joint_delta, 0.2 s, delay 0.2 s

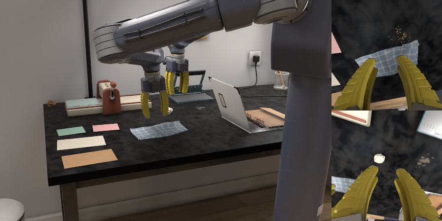R joints 88 14 -115 78 115 -76 99, 641 -41 862, 0 2 -100, -24 -97 -2, 45. L joints 70 35 -93 98 102 -91 63, 556 162 823, -4 -5 -100, -46 -88 7, 53. Camera -435 1034 1256, 70 -65 -30, -68 -73 0

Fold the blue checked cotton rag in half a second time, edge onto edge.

R510502486501506503566499 L497500497522473502596503
